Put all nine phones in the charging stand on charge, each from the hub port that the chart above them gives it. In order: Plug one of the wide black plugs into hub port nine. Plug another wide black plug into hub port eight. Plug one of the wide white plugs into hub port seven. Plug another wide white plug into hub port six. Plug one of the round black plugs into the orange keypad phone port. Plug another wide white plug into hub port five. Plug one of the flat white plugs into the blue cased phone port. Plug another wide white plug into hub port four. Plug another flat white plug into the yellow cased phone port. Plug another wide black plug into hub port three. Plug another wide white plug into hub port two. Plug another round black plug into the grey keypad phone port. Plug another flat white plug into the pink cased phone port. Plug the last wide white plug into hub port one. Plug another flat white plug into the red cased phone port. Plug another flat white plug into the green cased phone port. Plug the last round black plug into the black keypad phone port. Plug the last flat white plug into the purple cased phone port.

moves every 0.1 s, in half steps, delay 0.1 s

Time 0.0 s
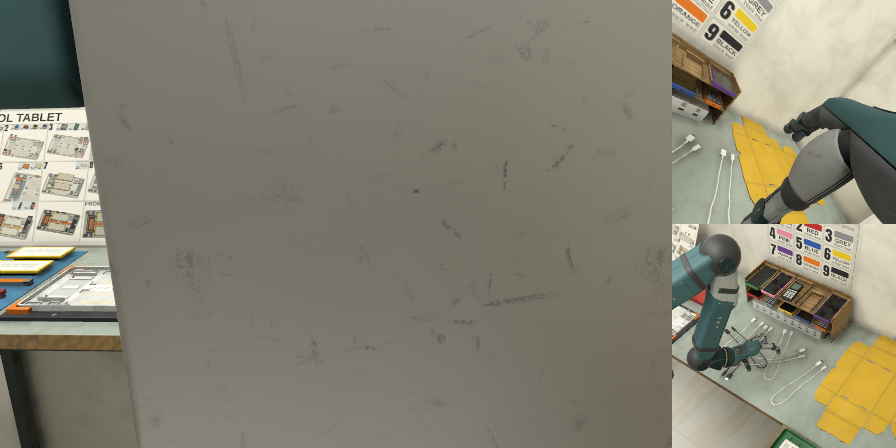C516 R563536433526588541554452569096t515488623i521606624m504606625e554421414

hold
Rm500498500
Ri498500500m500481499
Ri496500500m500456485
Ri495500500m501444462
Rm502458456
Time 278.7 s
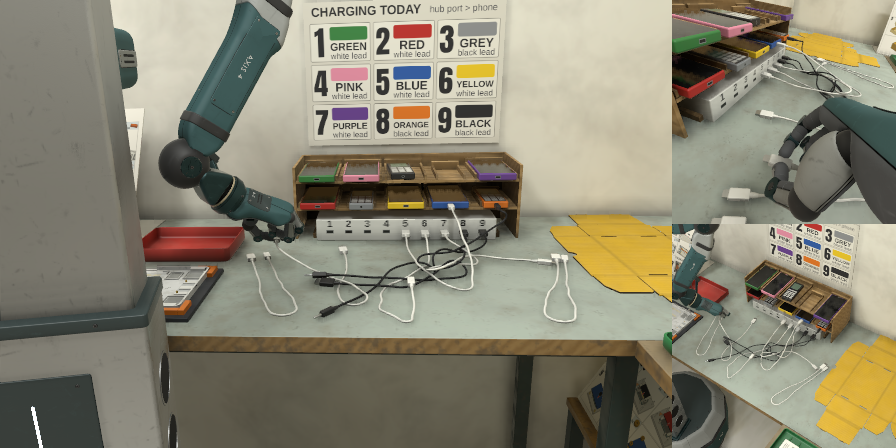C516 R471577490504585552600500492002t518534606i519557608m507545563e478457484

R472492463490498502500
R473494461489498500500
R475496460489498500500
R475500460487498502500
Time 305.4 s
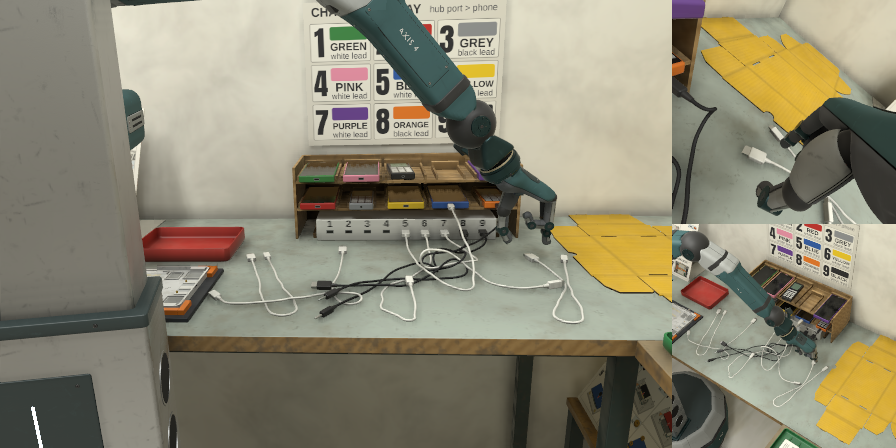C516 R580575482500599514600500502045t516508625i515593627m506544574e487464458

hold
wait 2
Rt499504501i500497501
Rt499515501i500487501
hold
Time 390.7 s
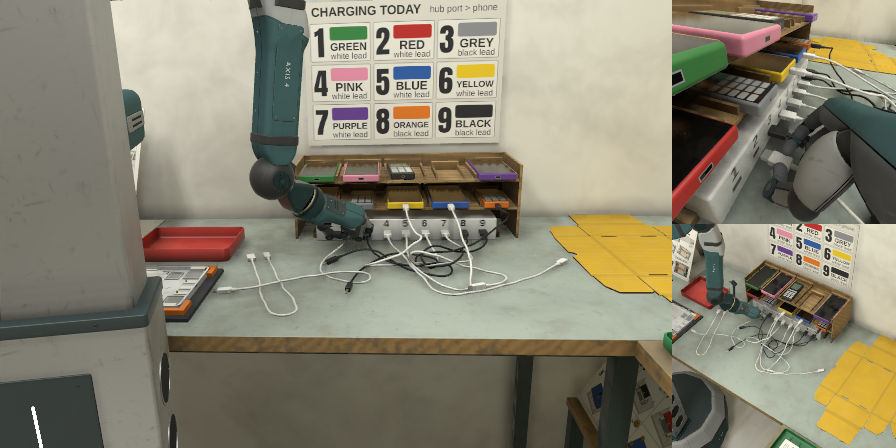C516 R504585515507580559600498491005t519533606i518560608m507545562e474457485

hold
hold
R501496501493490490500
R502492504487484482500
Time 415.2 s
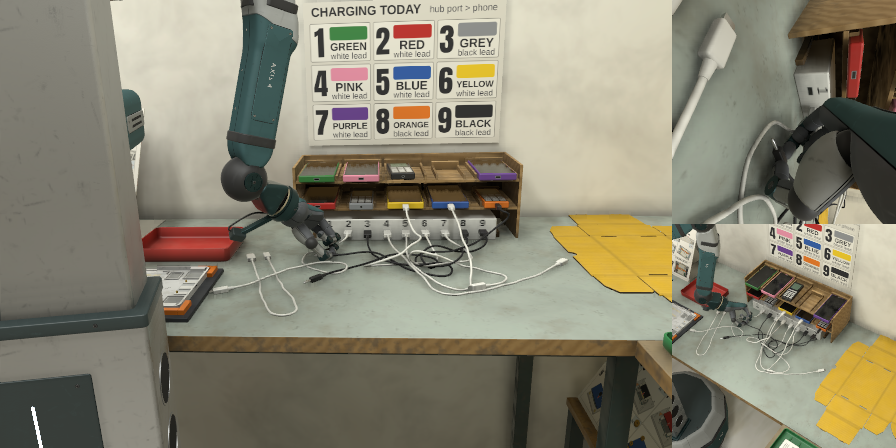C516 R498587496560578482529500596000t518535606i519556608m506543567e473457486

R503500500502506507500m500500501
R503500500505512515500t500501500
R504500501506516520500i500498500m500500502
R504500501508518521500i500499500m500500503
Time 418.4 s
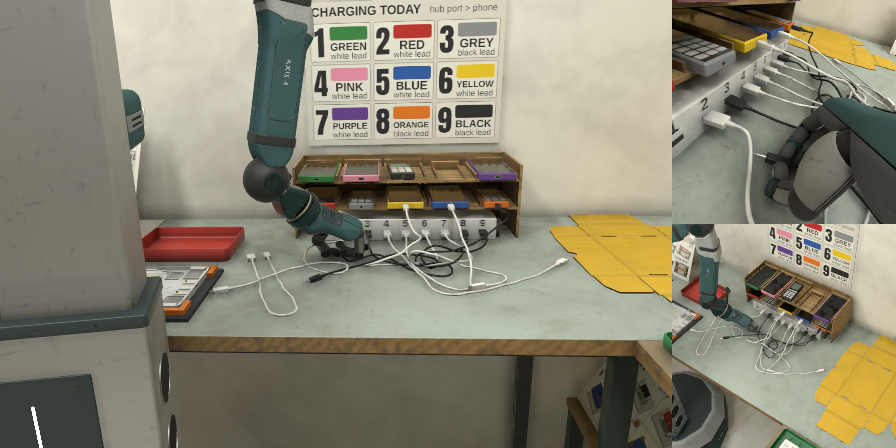C516 R502588499505587548599500489000t518534607i519556608m507543572e478456477

R501502499520514497500
R500502500520514497500
R500502500513508498500
hold
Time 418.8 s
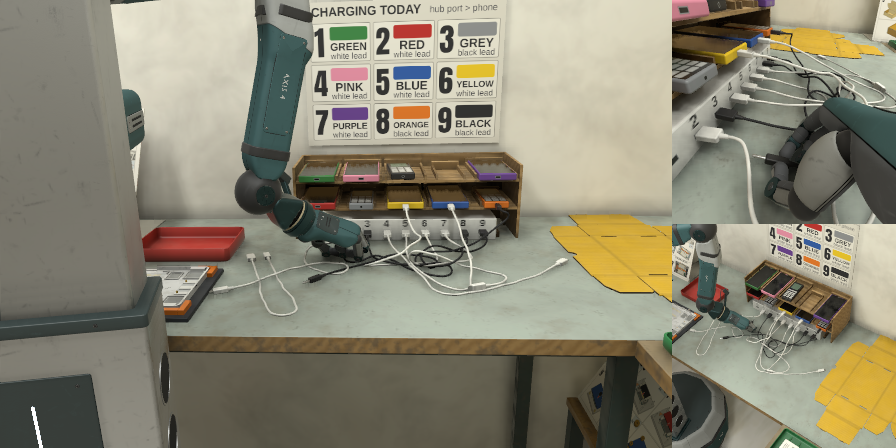C516 R502588499513579560597500478000t518534607i519556608m507543573e479461478

R500502500501500499500
hold
hold
Ri500498499
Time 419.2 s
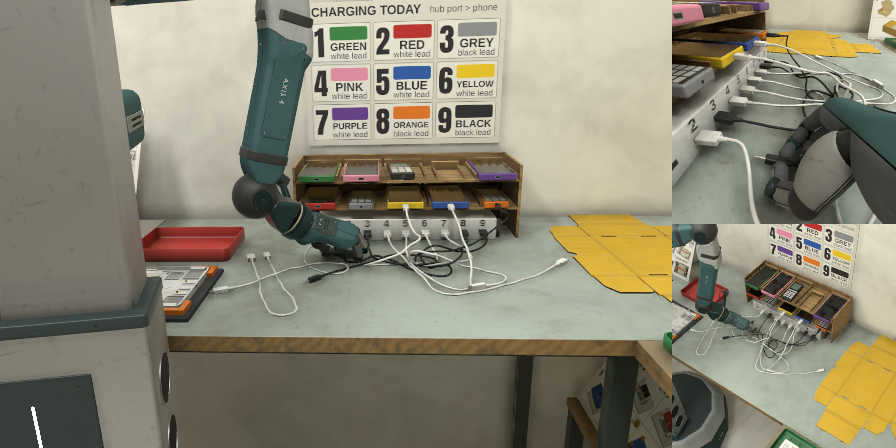C516 R502588499515578561597500476000t518534607i519556608m507543573e480462478

Rt500506497i501494497m500500499
Rt501513493i502489493m500500497
Rt502519489i504483489
Rt502519489i503483488m500500497
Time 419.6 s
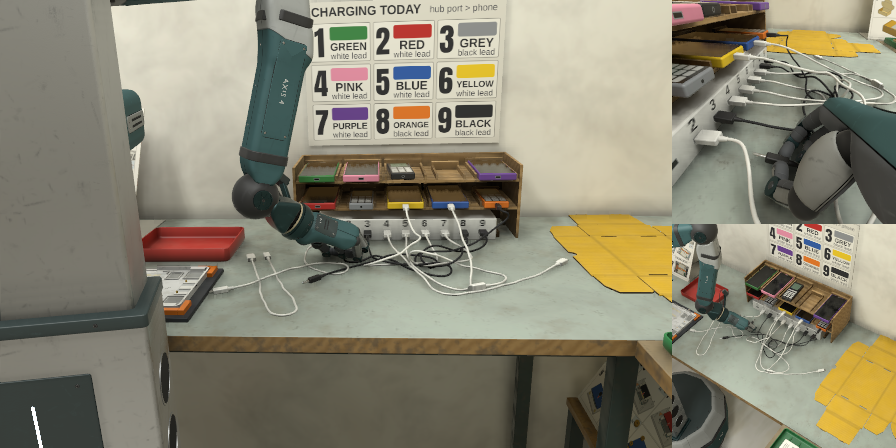C516 R502588499515578561597500476000t518535606i520555608m507544571e480463478

Rm500500497
Rt502520488i503481487m500500497
Rm500500497
Rt503520487m500500497
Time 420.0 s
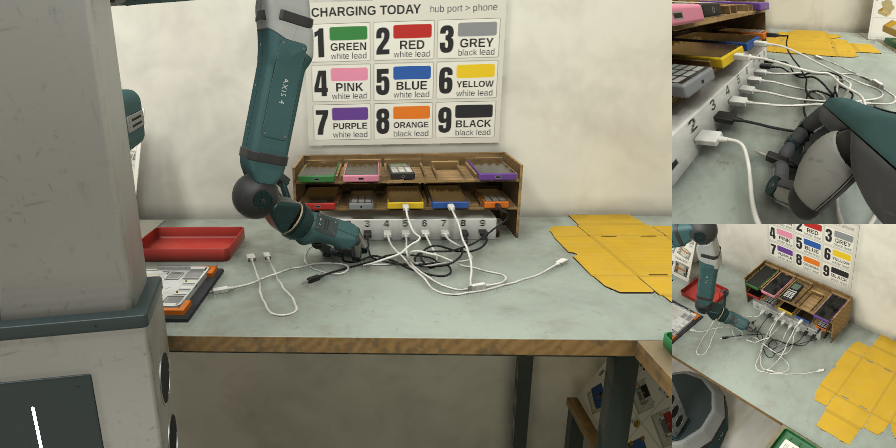C516 R502588499515578561597500476000t518536606i519555608m507544567e480462478

hold
Rt503521487i504481486m500501497
R500498500
R506484500496498502500
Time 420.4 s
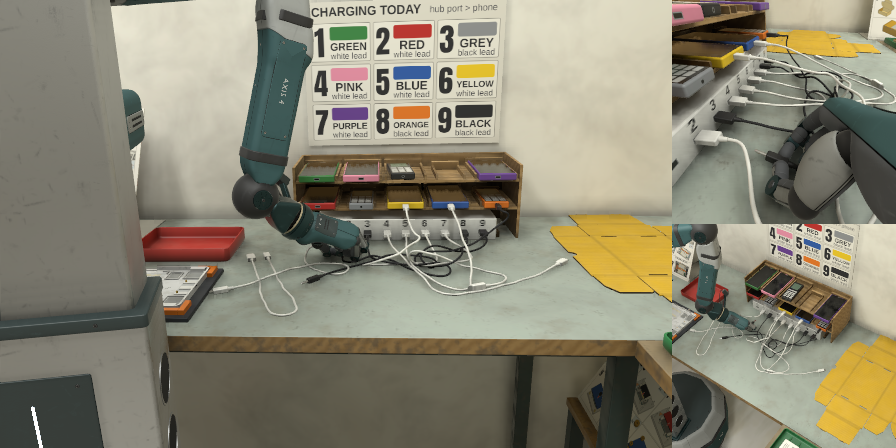C516 R502588499515578561597500476000t518536607i519555608m507544564e480462478

R513466501492496503500t502520487i504481487m500501499
R517454505489492503500t501516490i503485490m500501499
R520452514487490502500t501512493i502488493m500501498
R523454522487490502500t501510494i502490494m500500499
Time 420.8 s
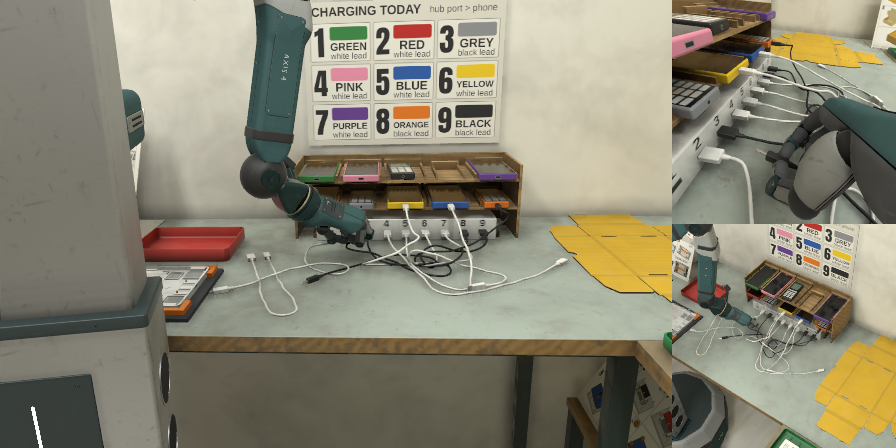C516 R505581500511582556598500480000t518536607i519555608m507545562e478454476

R525456529490490502500
R519466535493490502500m500500501
R513480539494490500500
R508490527
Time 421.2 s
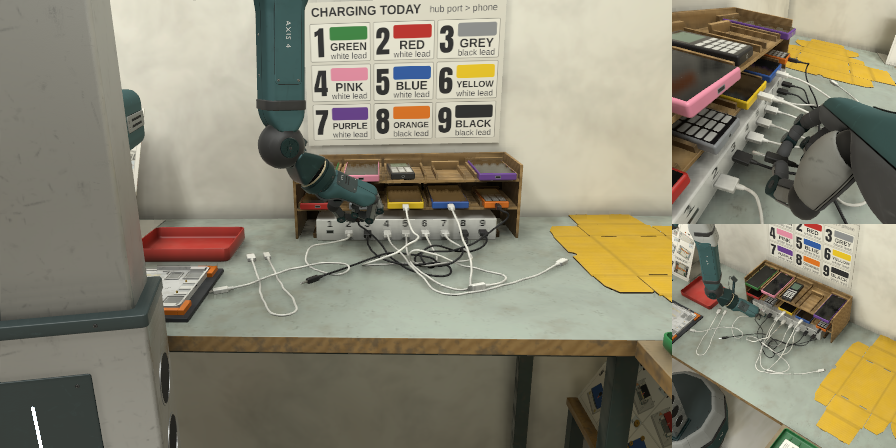C516 R509573506506585552599500488000t518536607i521555609m507545562e473442476

R502496510500498500500
hold
hold
R502502507499504513500
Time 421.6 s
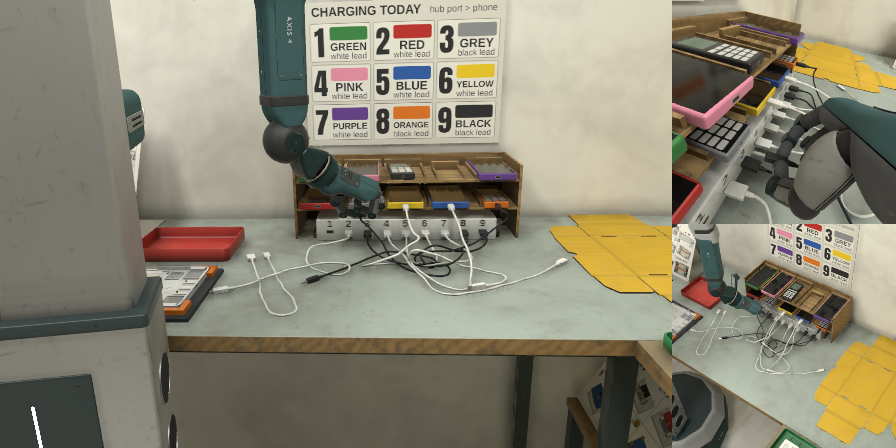C516 R510572508505586551599500490000t518536607i521555609m507546562e471441477

R503500511498508526500
R505498513496510524500t501511494i500489493
R502498510498508517500t501513493i500487492
R502498507499504510500
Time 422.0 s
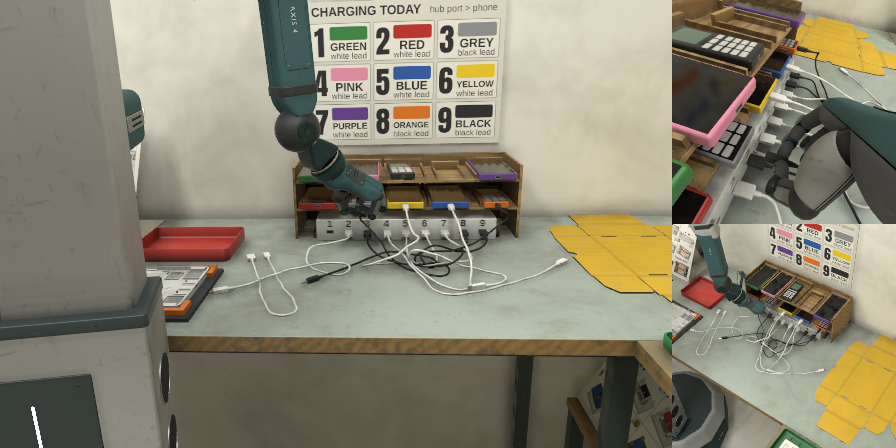C516 R510572510496586550598513485000t518536607i520555609m507546562e470438477

Rt502510495i502490494
hold
hold
Rt501511494
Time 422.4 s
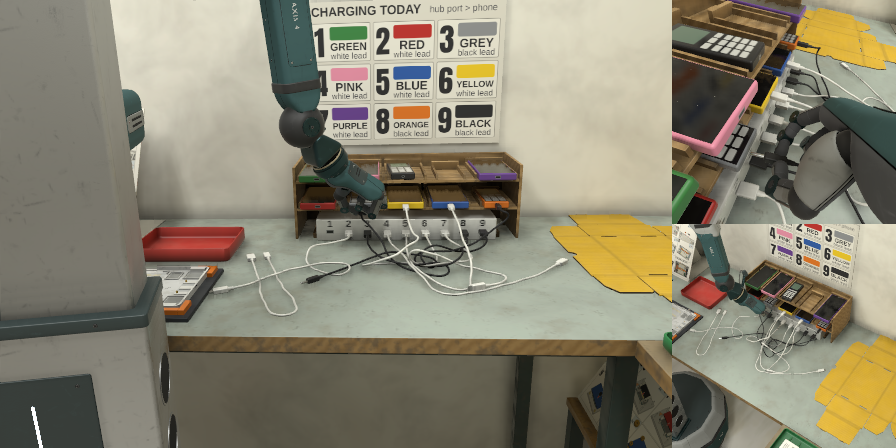C516 R510572511493586550597518483000t518536607i524554609m507546562e469437477

hold
hold
hold
hold
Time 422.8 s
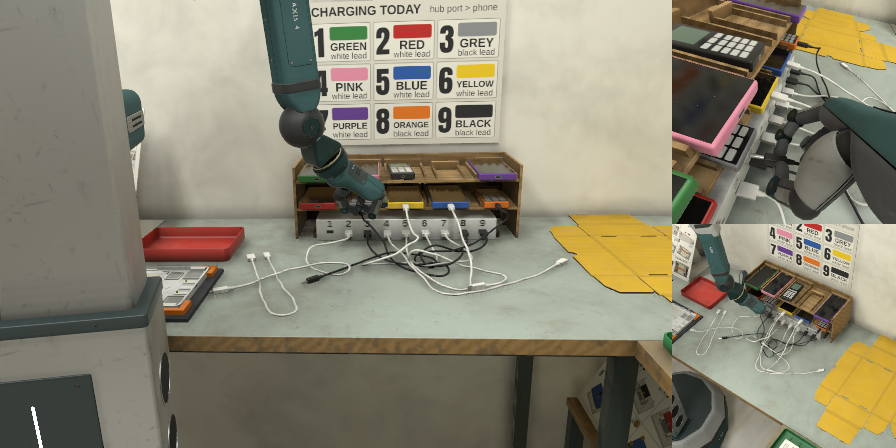C516 R510572511493586550597517483000t517536607i525554608m507546562e469437477

hold
hold
Rt504511494i496490494
hold
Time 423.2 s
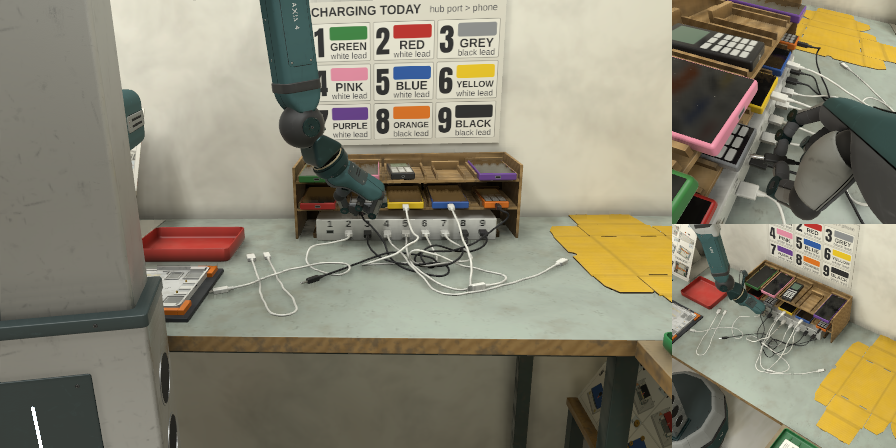C516 R510572511493586550597517483000t517536607i525554608m507546562e469437477

R503498500
R507496498
R507496501
R504498504i501490494
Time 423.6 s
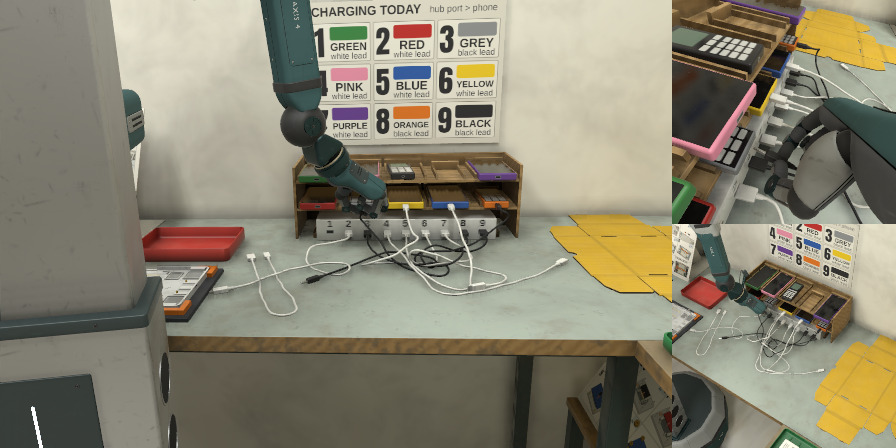C516 R511572511493586550597517483000t519536607i520555609m507546562e469437477

R502500507
R502500507
R499500507501498499500
R499500507
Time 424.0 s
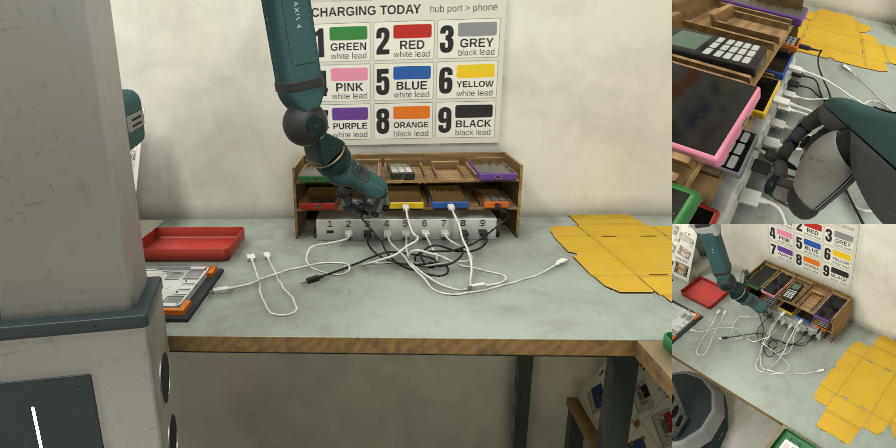C516 R512572512493586550597517483000t519536607i520555609m507546562e469437477

R497500509500498500500
R495500509
R496498510500498500500
R500498511t502513492i502488492
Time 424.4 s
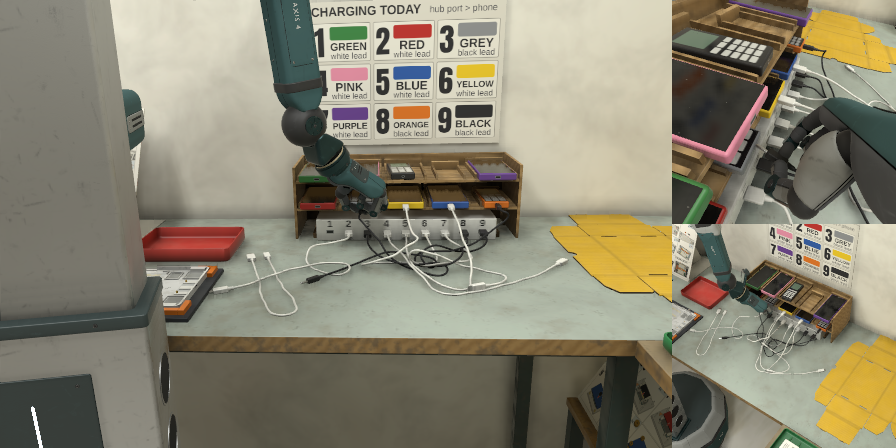C516 R511572514493586551597517485000t519536607i519555609m507546562e468437478

Rt501515491i502486491
Rt502516491i503485490
Rt502517491i504483489
Rt502518489i504482487
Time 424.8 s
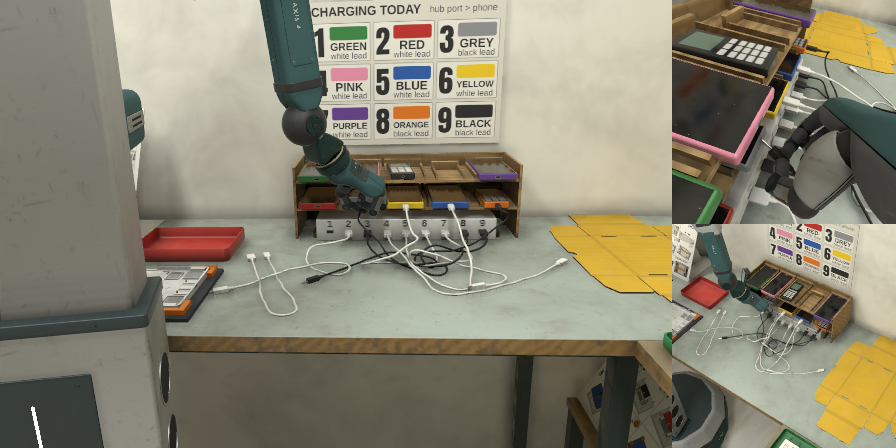C516 R511572515492586551597517485000t519538605i519554608m507546562e468437479

hold
R501500496500498494500i504481486
R500500489501496487500
R498500482502496486500t502516491i504483488
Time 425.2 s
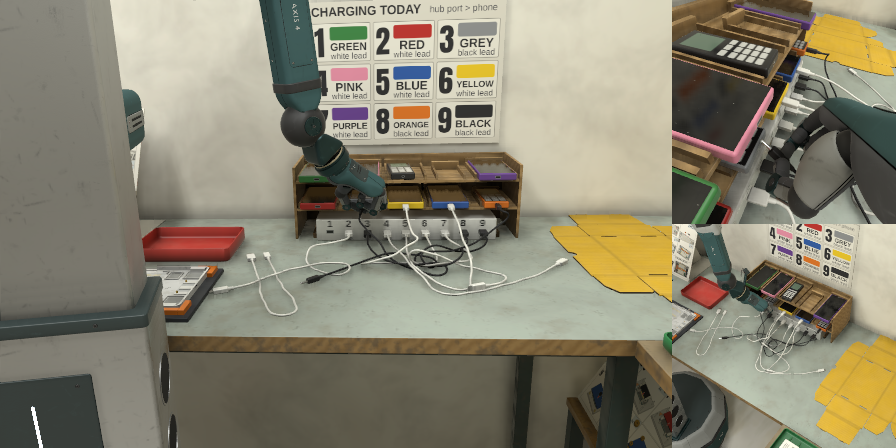C516 R511572514494586551598515486000t519538605i519555608m507546562e468438479

R498500479502498486500t502512494i503486491m500500499
R497500480504498484500t501508497i502490494
R497500483502498483500
R497500486502498489500
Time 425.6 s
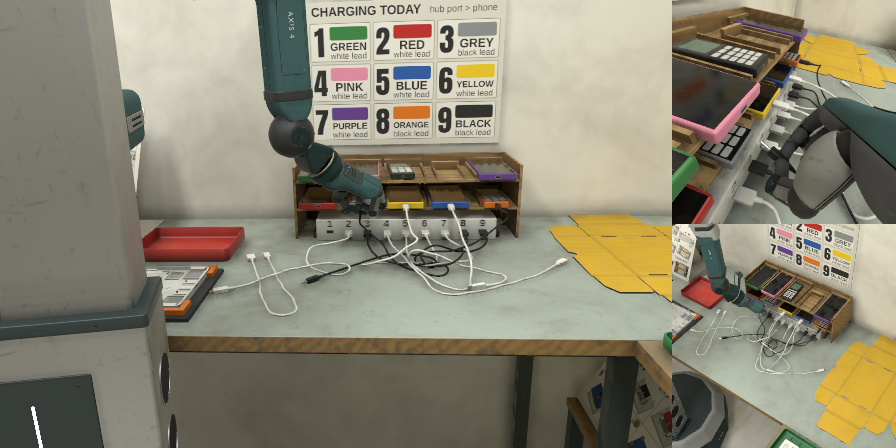C516 R511571511502585552599505488000t519537606i519555609m507546562e470440478

Rm500500501
hold
R500502500500500500500
hold
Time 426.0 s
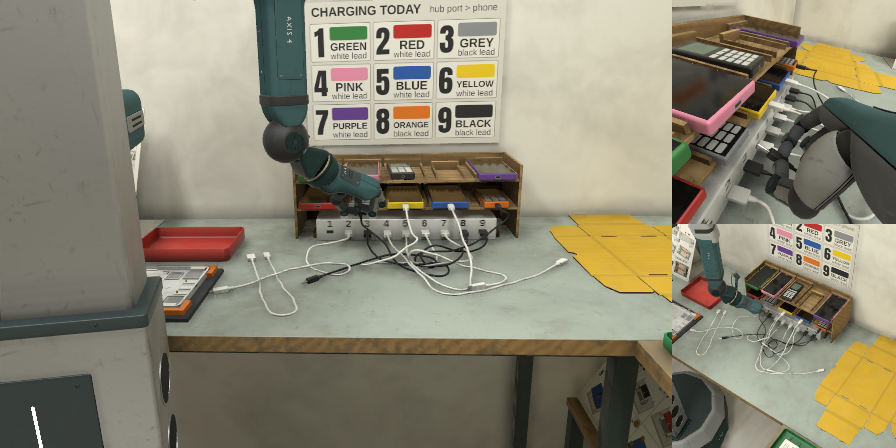C516 R510571509506585553599500489000t518537606i521555609m507546562e471441478

R495510490494496500500
R488522478486492500500
R482532469482488502500
R481536468479486502500
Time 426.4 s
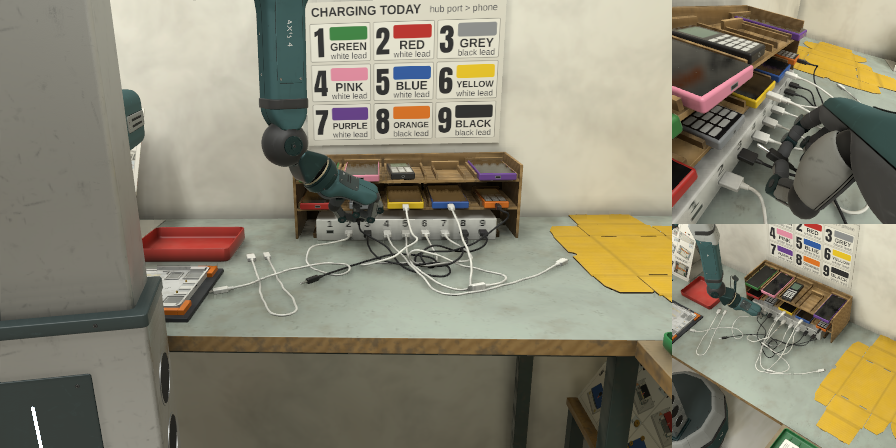C516 R509575506504588547600499493000t518537606i521555609m507546562e472442477

R482540469477484501500
R485544475479482499500
R488542483482484499500
R493538490484486499500
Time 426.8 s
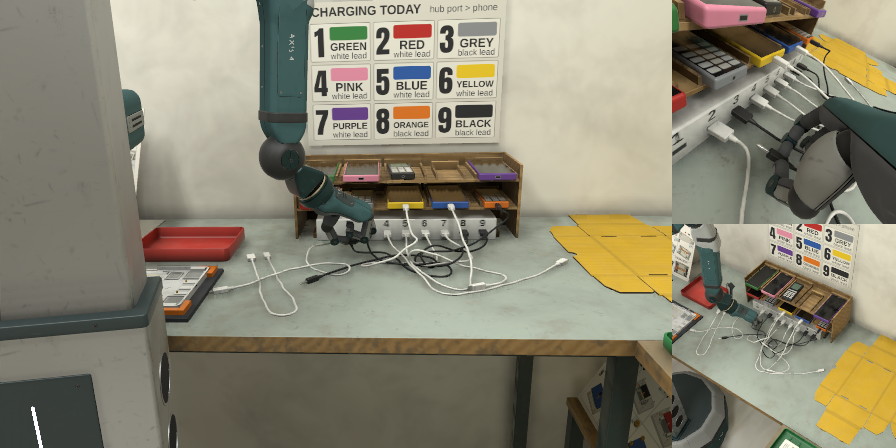C516 R505583500499594535600500504000t518537606i521555609m507546562e475447476

R496526496490490499500
hold
Ri500489493
Rt502511495i500488492
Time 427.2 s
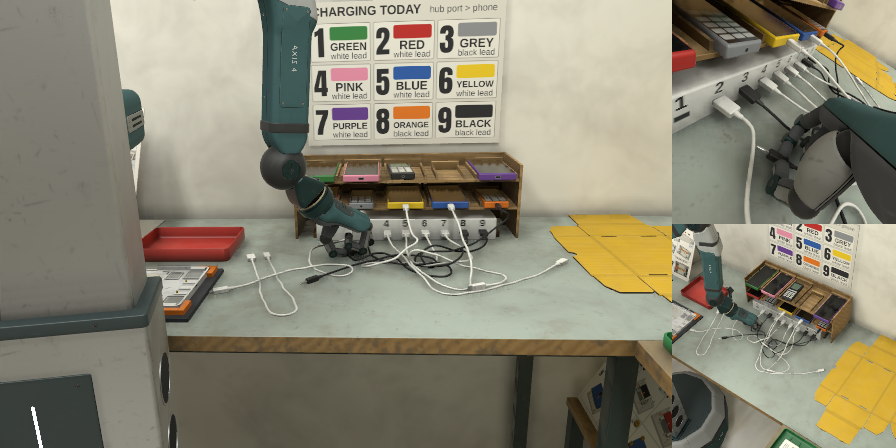C516 R504588498497596527599500511000t518537606i521555608m507546562e476451477

Rt501509496i500489493
Rt501504498i500495497
Rt500499500i500501500
Rt500497500i500503500
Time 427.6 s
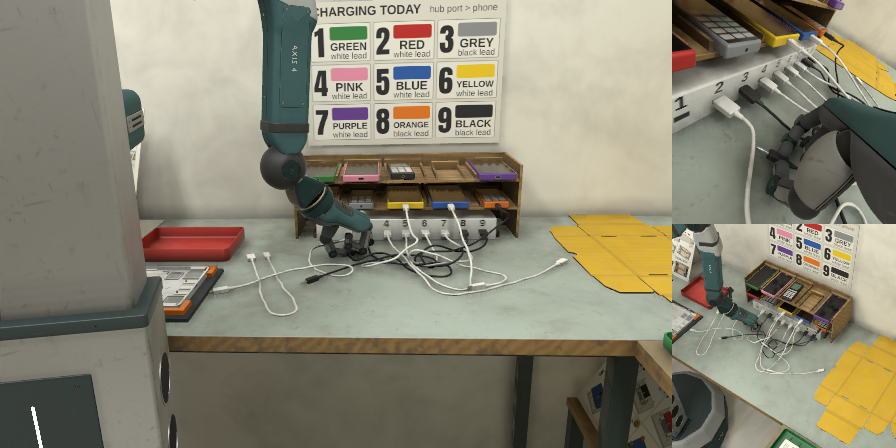C516 R504588498497596527599500511000t518536606i521555608m507546562e476451477

Rt500495501i500504500
R500502500t500492502i499509500m500499504
Rt500491502i498509499m500498507
Rt500492502i497508499m500498507
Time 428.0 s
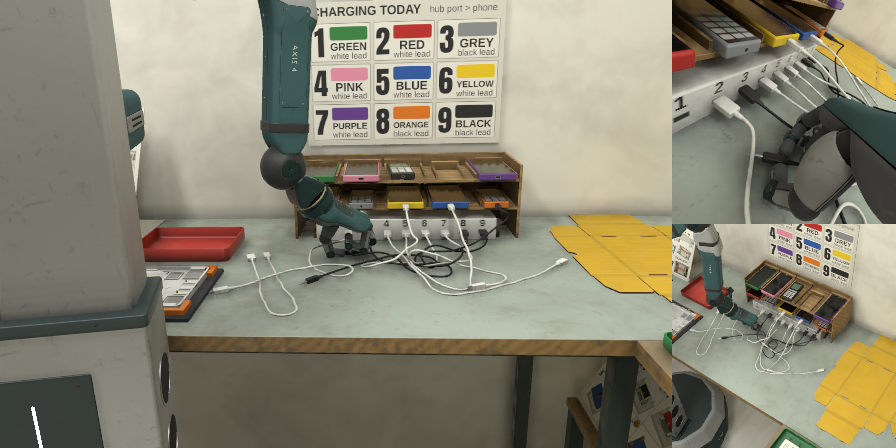C516 R504588498497596528599500511007t518532606i520561608m507545564e476451477

Rt500494500i498502499m500499507
Rt499495500i499499500m500500505
hold
Rt499498501m500500502
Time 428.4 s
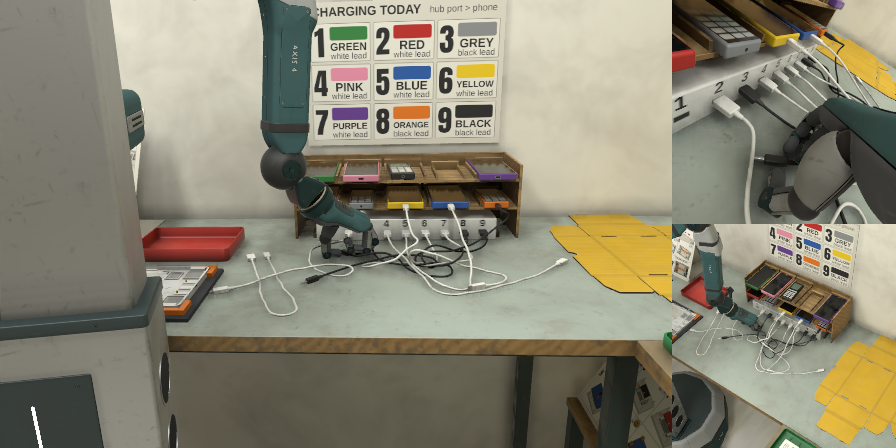C516 R504589498497596527599500511013t518526606i518565607m507543573e476451477

Ri500499500
Rt499500501
hold
hold
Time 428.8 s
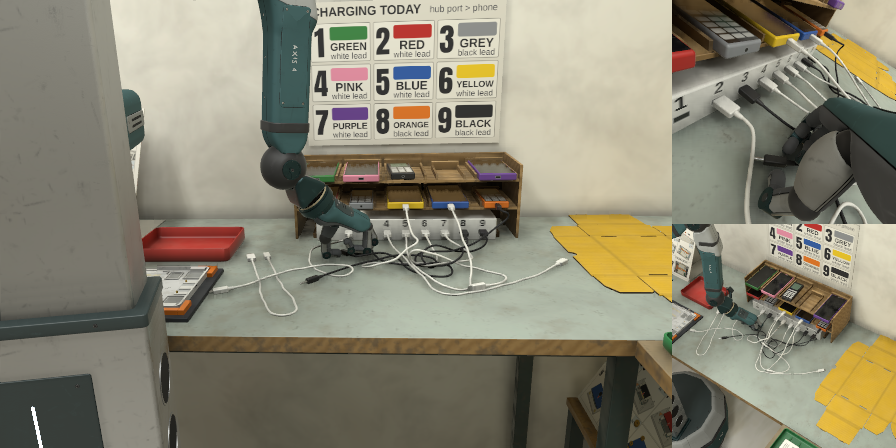C516 R504588498497596527599500511013t518526606i518564607m507543574e476451477

R499500501504504501500t499501500
R497500506510510501500
R497500509511512500500
R499500507511510500500t500501500
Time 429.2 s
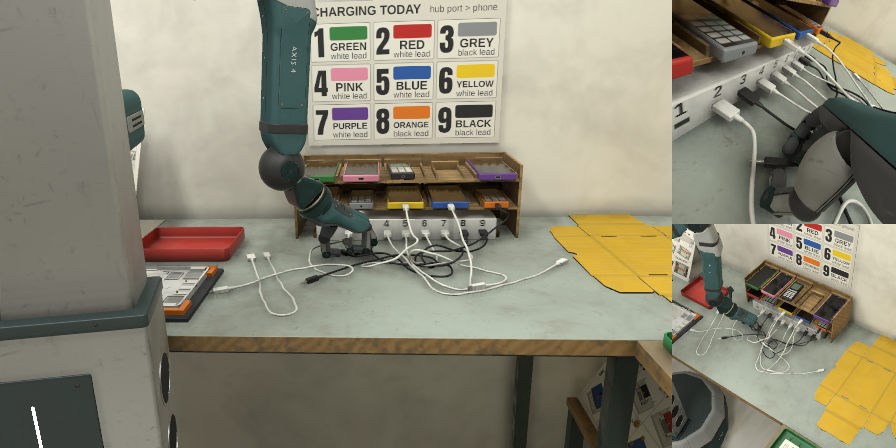C516 R503588499498595532600500507012t517527606i518564607m507543574e476451477

R497500506511510500500t501502500
R497500506510508501500t501503499
R497502503506504500500t501502500
hold
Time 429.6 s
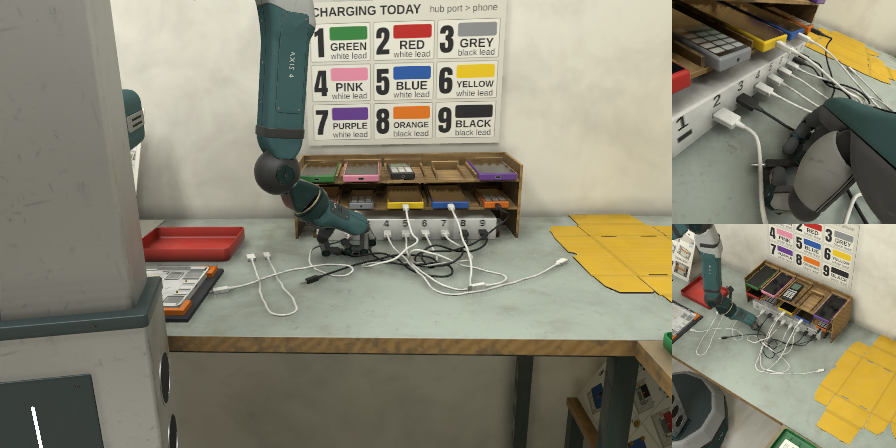C516 R503588501500592539600500500009t518529606i518564607m507543574e477453478

R500500500
Rt500501500i500499500
R500498500t500500501i500500501
R501490499501502501500
